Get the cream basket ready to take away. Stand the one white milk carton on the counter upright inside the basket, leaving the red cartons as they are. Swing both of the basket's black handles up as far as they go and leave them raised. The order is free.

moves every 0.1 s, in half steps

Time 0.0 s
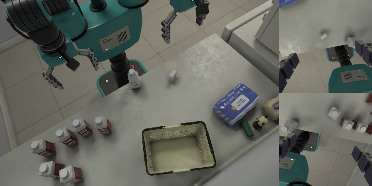C562 R433626331500600499415499448116e396527424 L519618364501600500414501449116e478528457

R500498503 L500498503
R500502503 L499502502
R500512503e501516496 L499512502e501516496
R499528502e501532498 L499528502e501532498
R499546502e501548496 L500546503e501548498
R499560502e502554494 L500560503e502554494
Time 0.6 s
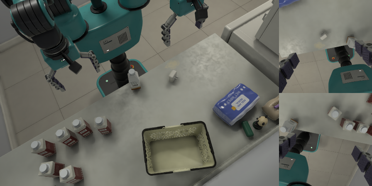C562 R433631331500600499415500448116e396531423 L519622364501600500414501449116e478532457

R499562502e504556493 L500564503e502556494
R500558503e502556494 L499560502e501556496
R500554503e500556497 L497552503e501556498
R499554504e501556498 L497552503e501556498
R497552503e501556498 L499550504e501556498
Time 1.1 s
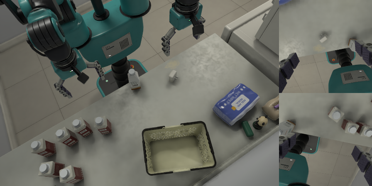C562 R433643331500600499415500448116e396542423 L519635364501600500414501449116e478543456

R499550502e501556498 L500552503e501556498
R499550502e501556498 L500550503e501556498
R500550503e501556498 L499550502e501556498
R500544503e500556500 L499544502e500556500
R500532503e499548502 L499532502e500548500
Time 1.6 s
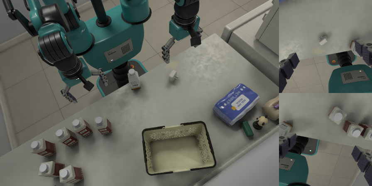C562 R433654331500600499415500448116e396553423 L519646364501600500414501449116e478554457

hold
hold
hold
hold
L463518513498506499470
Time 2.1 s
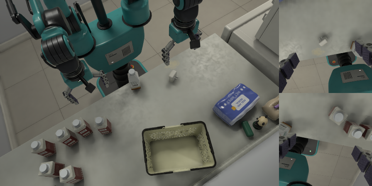C562 R433656331500600499415500448116e396557424 L519648364501600500414501449116e478558457

L427536524497512500500
L395550533496518499500
L385550538496520499500
L385554535496522499500
L386556534497522500500
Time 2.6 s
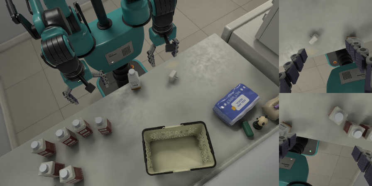C562 R433656331500600499415500448116e396557423 L500657369503600497409501459086e474557465

L389558534497520500500
L391556535497520500500
L391554535496520502500
L389554534496522502500
L386556534496522502500
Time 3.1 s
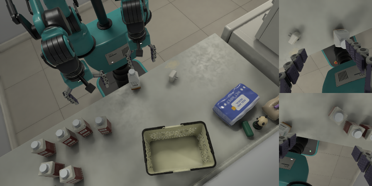C562 R433656331500600499415499448116e396557423 L478669376503600494404501473086e472557469

L392554533497520500500
L421538524497514500500
hold
hold
hold
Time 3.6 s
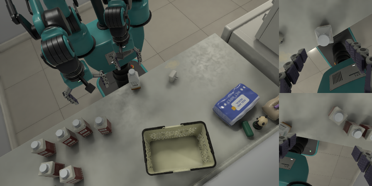C562 R433656331500600499415500448116e396557423 L464676380503600492402502482086e472557468

hold
hold
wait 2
L499496504
hold
hold
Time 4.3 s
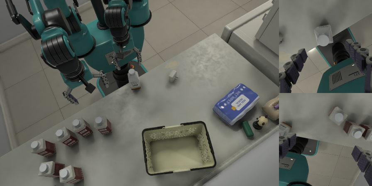C562 R433656331500600499415500448116e396557423 L464676380502600492402501482086e472557468

hold
hold
L505542494500506500500
L509586487500510500500
L509626484
L506636487
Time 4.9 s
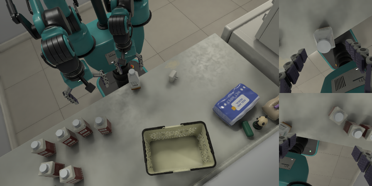C562 R433656331500600499415500448116e396557423 L465687378502600492401501486086e471558455

L502616494
L503586500
L502548501
L502522501
hold
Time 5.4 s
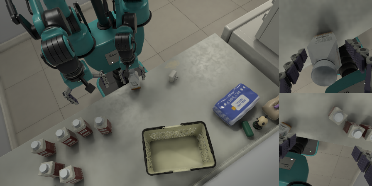C562 R433656331500600499415500448116e396557423 L465704377502600492401501486086e470564434

L502498501500500500461
hold
hold
L500498503
hold
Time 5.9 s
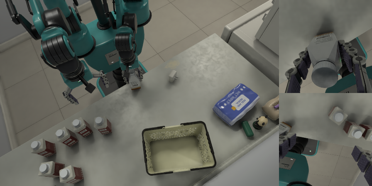C562 R433656331500600499415500448116e396557423 L465705377502600492401501486051e470565434

L500498503500500500493
hold
hold
L500452500
L500404497
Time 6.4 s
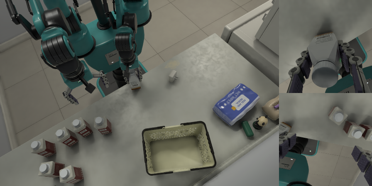C562 R433656331500600499415500448116e396557423 L465704377502600492401501486051e470564435

L503364497
L505352494
L513354482497502500500
L522362466
L534378442
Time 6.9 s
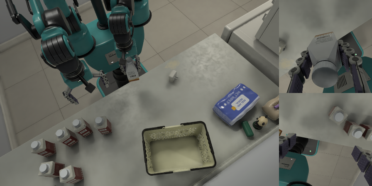C562 R433656331500600500415500448116e396557423 L467677374502600492401501487051e472557462

L545396420500502500500
L554422401
L560446388
L564468381
L565482376498502499500
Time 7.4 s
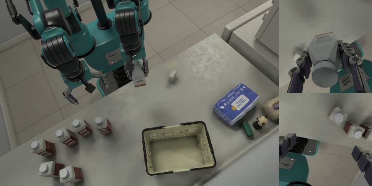C562 R433656331500600499415500448116e396557423 L476662357501600493401501488051e473558454

L566494375
L567500373
L569500374
L569498377497502500500
L569498377
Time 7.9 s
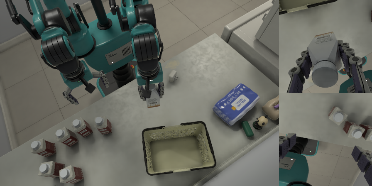C562 R433656331500600499415500448116e396557424 L491661328502600493401501489051e478566431

L569500377
L569502374
L569502374
L565502373498502499500
L559500379
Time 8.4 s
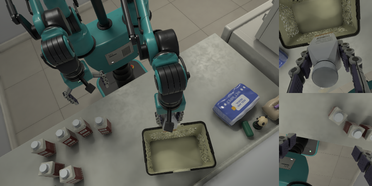C562 R433656331500600499415500448116e396557424 L505662303501600493401500490051e485582409

L541498413
L522498453496500499500
L509496487
hold
hold
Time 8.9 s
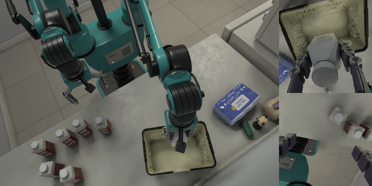C562 R433656331500600499415500448116e396557424 L511663292502600492400501490051e488593400

hold
L501542498
L500586500
L499624502
L496634502
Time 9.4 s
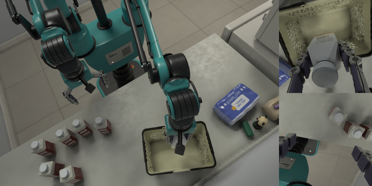C562 R433656331500600499415500448116e396557424 L511674291502600492400501490051e488595398

L496636502
L497630500
L500608500
L502582501
L502552504
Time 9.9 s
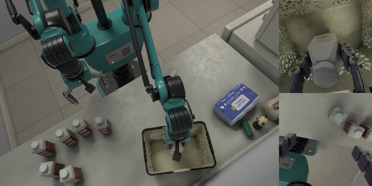C562 R433656331500600499415500448116e396557424 L510699291502600492400501490051e489604393

L502532504500500500522
hold
L502504501
hold
hold
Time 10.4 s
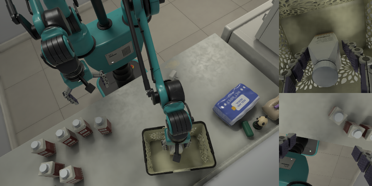C562 R433656331500600499415500448116e396557424 L511704291502600492400501490073e490606392

hold
hold
L500456503
L499416502
L495384503499500502500
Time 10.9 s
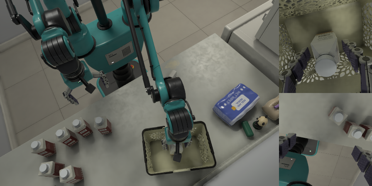C562 R433656331500600500415500448116e396557424 L511697291502600492400501490073e489604393

L486376501497500503500
L466386494495502506500
L441402486491502511500
L415432476487502512500
L394462472485502514487
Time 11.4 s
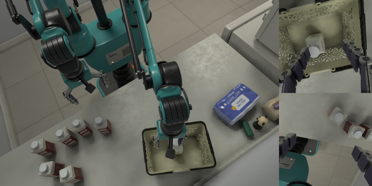C562 R433656331500600499415500448116e396557424 L501677288496599487401495491073e486596397

L384488469487502515500
L387502471488502514500
L418506479491502511500
hold
L486498498
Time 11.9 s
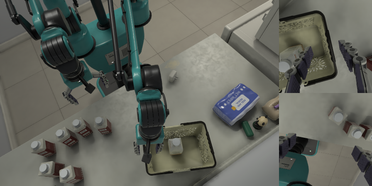C562 R433656331500600499415500448116e396557424 L483678283489598481401488493060e480595397

hold
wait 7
L502496504
hold
hold
L505532507500496500500
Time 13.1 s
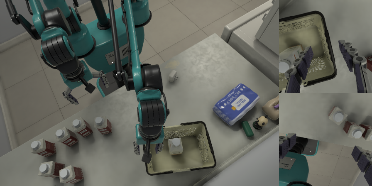C562 R433656331500600499415500448116e396557424 L483678283489597481401487493060e481594397

L509564511500494500500
L516580512500494500500
L521568510
L520538507
L519506506
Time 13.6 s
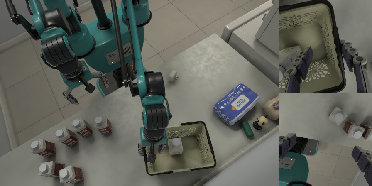C562 R433656331500600499415500448116e396557424 L486690284489597480401487490061e482597396

L522474506
L526446507500500497500
L533422508500500484500
L537406509503500469500
L545402510504500456500
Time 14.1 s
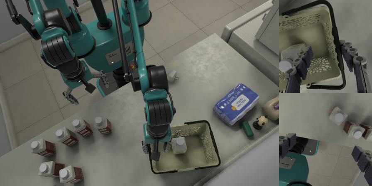C562 R433656331500600499415500448116e396557424 L491681285496598481401494490060e482594398

L552404510505500451500
L559412511503500450500
L565422511502500454500
L566438512502500467500
L569454512
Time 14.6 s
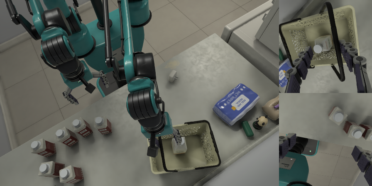C562 R433656331500600499415500448116e396557424 L503665287526595484404525491060e478590401

L570474513
L569490512
L560500510
L547500507
L519470503
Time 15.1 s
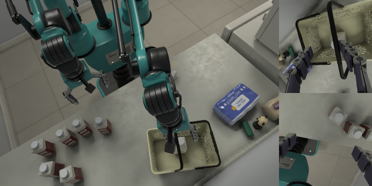C562 R433656331500600499415500448116e396557424 L516663288529594484404528491060e483589402

L499440502
L520438504497500503500
L560458510495500506500
L597496510492500509500
L608530509491502511500
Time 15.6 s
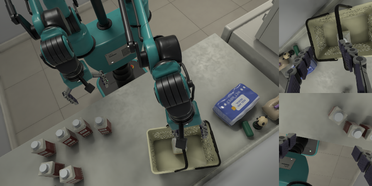C562 R433656331500600499415500448116e396557424 L523655289527595483404525490060e486588403

L598560506491502511500
L583580505491502511500
L563596504490502512500
L546600505491502511500
L527576502493500508500
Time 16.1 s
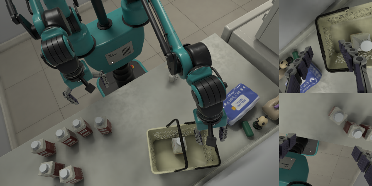C562 R433656331500600499415500448116e396557424 L539671290519595476402517490060e495592403

L513540503496500505500
hold
hold
hold
hold
hold
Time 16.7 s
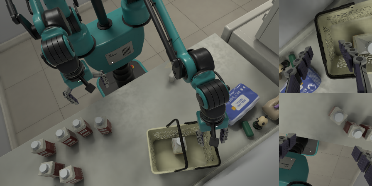C562 R433656331500600499415500448116e396557424 L541677290517595475402515490060e497593402

hold
L497496500
hold
hold
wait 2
L502538504
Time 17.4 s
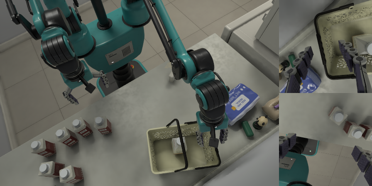C562 R433656331500600499415500448116e396557424 L541677289517595475402515490060e497593402

L502578504
L497594503
L489580501
L484544500
L483510501
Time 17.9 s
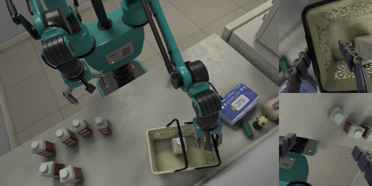C562 R433656331500600499415500448116e396557424 L540691289517595474402515490060e497598399

L482474503
L477450502500500503500
L472430499500500516500
L467420501497500531500
L466418500496500544500
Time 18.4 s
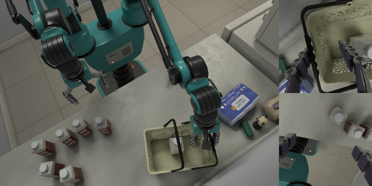C562 R433656331500600499415500448116e396557424 L535683289511596474401508490060e496595401

L466422502494500550500
L463426503492500552500
L459430504492500552500
L456434505494500553500
L452440503494500550500
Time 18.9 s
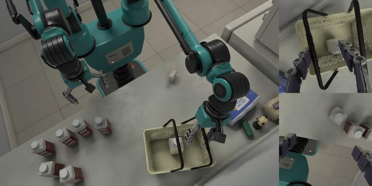C562 R433656331500600499415500448116e396557424 L527668289478593471404474490060e501594403

L446450501496500539500
L439460497498500524500
L432476496
L432490496
L439502497
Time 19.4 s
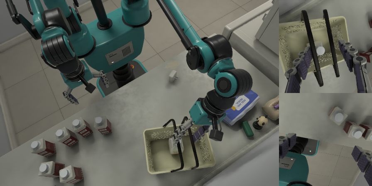C562 R433656331500600499415500448116e396557424 L515661288462587469410457490060e500592404

L452506498
hold
L484500500
L496498502
hold
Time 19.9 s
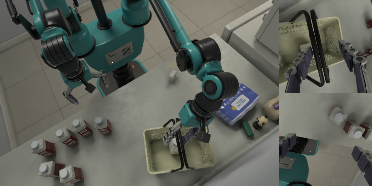C562 R433656331500600499415500448116e396557424 L509662288462587469410457490060e497591404

hold
L520472504500500500540
L540446508500500500540
L557412520500500500540
L561388534499500502540
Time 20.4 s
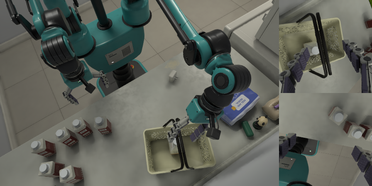C562 R433656331500600499415500448116e396557424 L515654289462587469410457490087e499591405

L560372544499500502540
L557372547500500500517
L540406537
L521448521
hold
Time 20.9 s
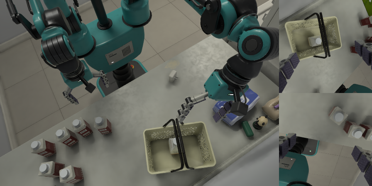C562 R433656331500600499415500448116e396557424 L524635296462587469410457490116e502588409

hold
hold
hold
hold
hold
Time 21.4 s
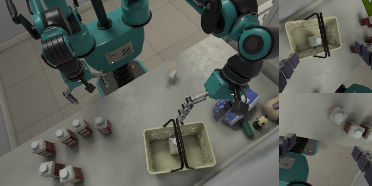C562 R433656331500600499415500448116e396557424 L524635296462587469410457490116e502588409

hold
hold
hold
hold
hold
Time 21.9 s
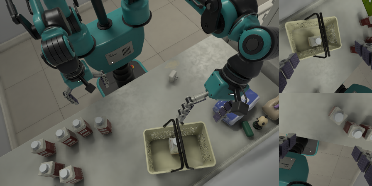C562 R433656331500600499415500448116e396557424 L524635296462587469410457490116e502588409

done
